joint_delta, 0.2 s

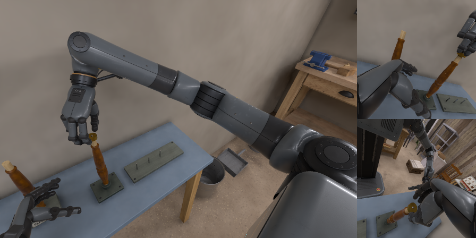R joints 82 26 -45 63 110 -101 -69, 581 27 296, 0 0 -100, -62 78 0, 36, tips 17 20 123, 26 73 124, 6 73 125, -13 40 67. L joints 9 73 -33 109 -62 12 -166, 532 151 161, 11 -86 -51, -99 -13 0, 96, tips 17 13 122, 29 -106 123, 6 -107 125, -18 -107 121. Torso joints 580. Base. Camera 156 132 676, 51 -59 -63, -70 -71 9

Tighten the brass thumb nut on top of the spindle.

R486507498520494516514492t500504500i500497500m500495500r500500500 L499500501500501500499500 B500500500
